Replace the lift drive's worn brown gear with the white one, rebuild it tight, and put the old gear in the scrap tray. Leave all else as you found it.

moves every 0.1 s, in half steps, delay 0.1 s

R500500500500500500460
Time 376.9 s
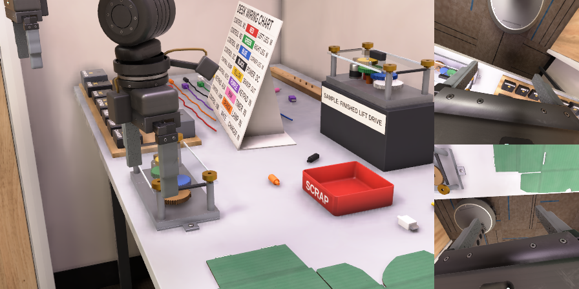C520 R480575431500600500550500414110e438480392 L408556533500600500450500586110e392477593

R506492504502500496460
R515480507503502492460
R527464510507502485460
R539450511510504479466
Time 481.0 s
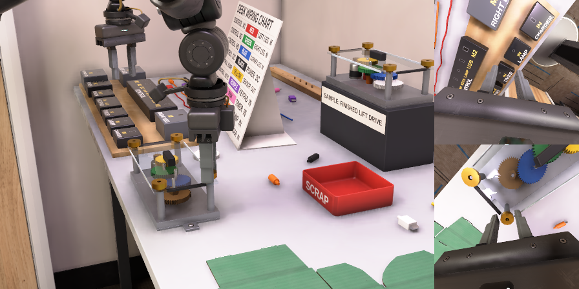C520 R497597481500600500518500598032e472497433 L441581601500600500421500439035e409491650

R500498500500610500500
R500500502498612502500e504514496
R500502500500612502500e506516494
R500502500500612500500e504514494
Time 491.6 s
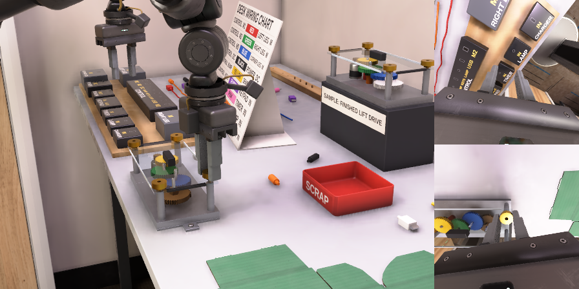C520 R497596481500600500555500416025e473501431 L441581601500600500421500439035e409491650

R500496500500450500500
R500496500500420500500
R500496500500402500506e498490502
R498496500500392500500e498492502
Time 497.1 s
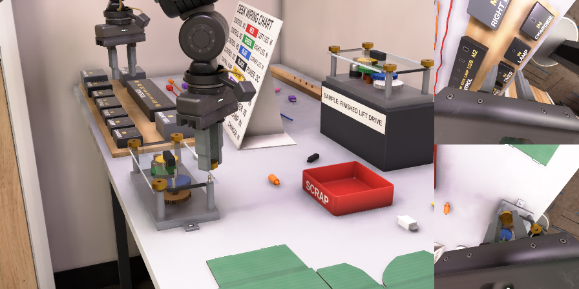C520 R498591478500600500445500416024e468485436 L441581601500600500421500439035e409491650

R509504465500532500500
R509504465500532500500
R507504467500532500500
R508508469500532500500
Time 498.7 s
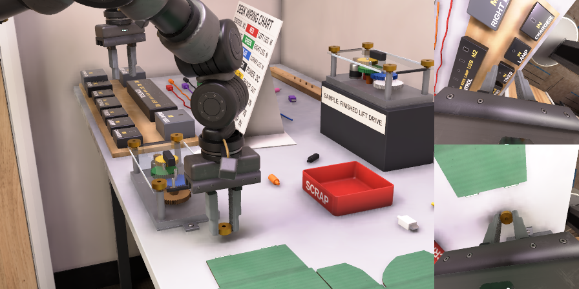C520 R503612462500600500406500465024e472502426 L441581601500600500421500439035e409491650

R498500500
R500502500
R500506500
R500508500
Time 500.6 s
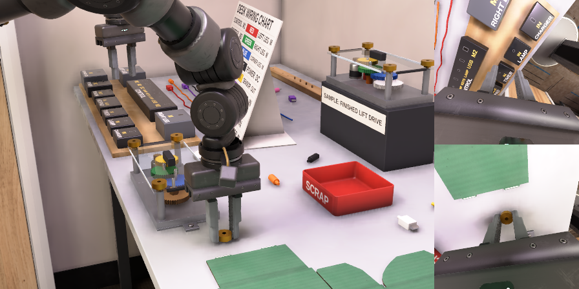C520 R503615461500600500406500465024e472504426 L441581601500600500421500439035e409491650

hold
hold
R500494500
R498484500
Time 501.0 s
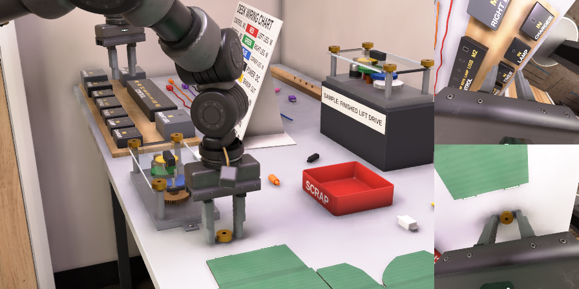C520 R503615461500600500406500465038e472504426 L441581601500600500421500439035e409491650

R498470498
R496454498500502500500
R498448500500520500500
R496452502500550500500
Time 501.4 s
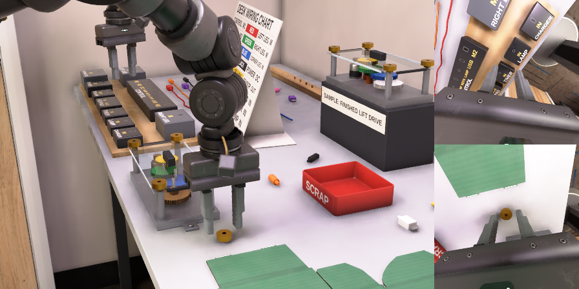C520 R503609461500600500406500465038e470500425 L441581601500600500421500439035e409491650

R494458504500576500500
R492458505500588500500e487490485
R492458505500588500500
R492458505500588500500
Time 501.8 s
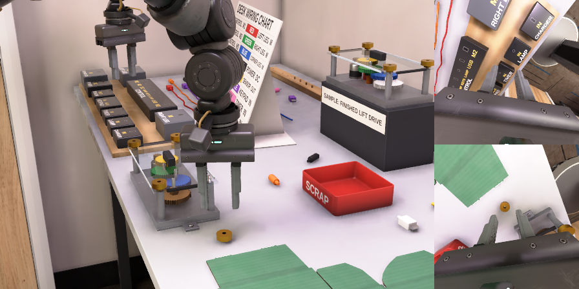C520 R501599462500600500402500519038e466496422 L441581601500600500421500439035e409491650

R492462507500588500500
R489468509500590500500
R483478509500588500500e495500492
R479488510500588500500
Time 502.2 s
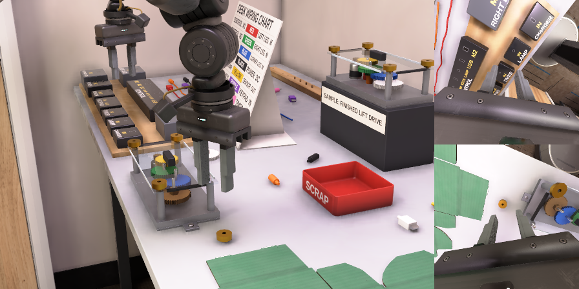C520 R500592463501600500427500568038e465493421 L441581601500600500421500439035e409491650

R475496510500588500500
R473496510500588502500
R471496512500588500500
R471496512500588500500e498506494
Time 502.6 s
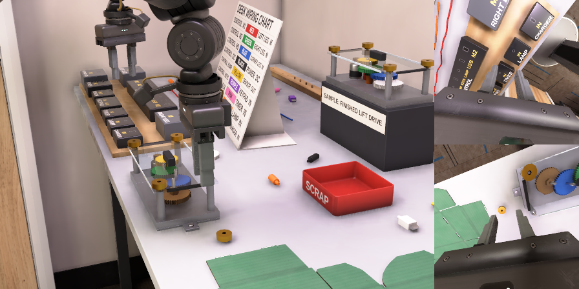C520 R494590465500600500488500599038e464494419 L441581601500600500421500439035e409491650

R471496512500588500500e500506494
R471496512500588500500e500504496
R471496512500588500500
R473496512500588500500
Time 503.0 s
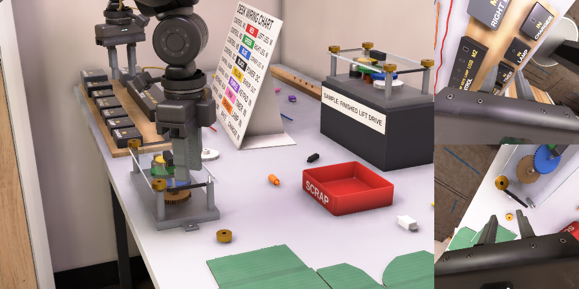C520 R488590468501600499549500587038e464495418 L441581601500600500421500439035e409491650

R473496514500590500500
R471498512500590500500
R471498512502588500500e500502498
R473496512502588500500e500502498
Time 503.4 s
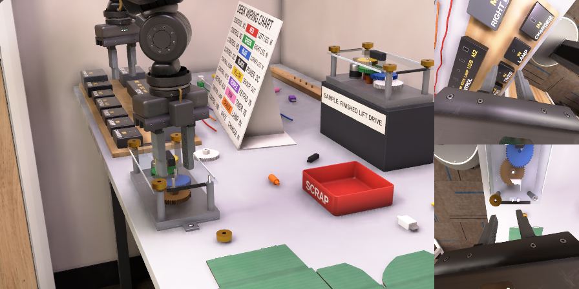C520 R483589470501600499588500548038e464494418 L441581601500600500421500439035e409491650

R473496512500588502500e502500502
R475498510500588502500
R481508508500588500500
R488522505500590500500
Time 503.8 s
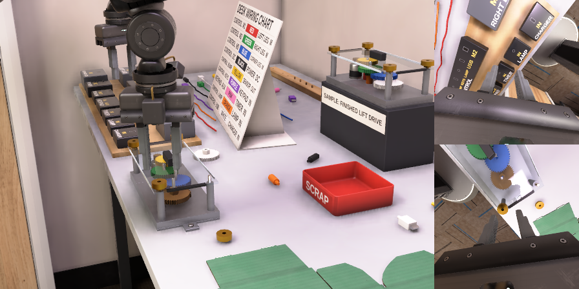C520 R478588473500600499599500488038e464494419 L441581601500600500421500439035e409491650

R496530502500582500500
R500528500500564500500e510522499
R500518500502542500500e508518497
R498508500502520500500e504508496
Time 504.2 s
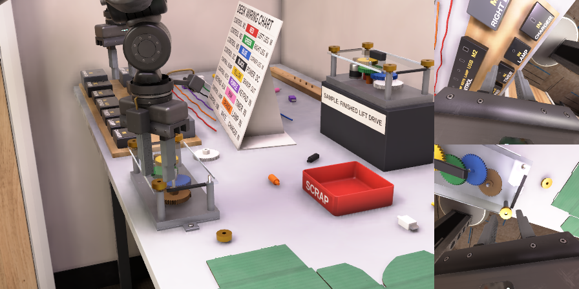C520 R476593473500600499577499436038e466496420 L441581601500600500421500439035e409491650

hold
hold
hold
R502500500500504500496
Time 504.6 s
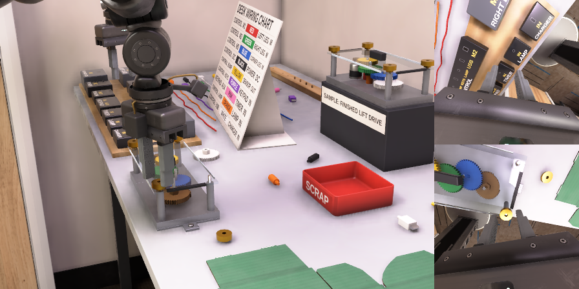C520 R476595473500600500571500430038e466497420 L441581601500600500421500439035e409491650

R500504500500510500500
R500508502500516500500
R500510502500520500500
R500510502500520500500
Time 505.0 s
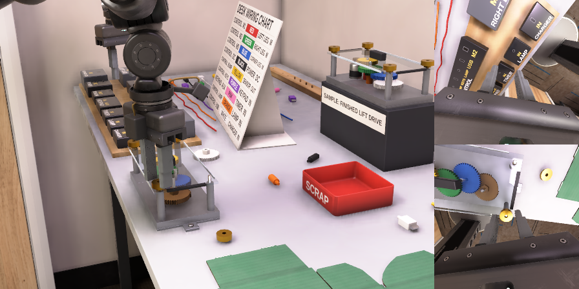C520 R476596473500600500565500424034e467497420 L441581601500600500421500439035e409491650

R500508502500514500500
R500504500500508500500
R500500500
hold
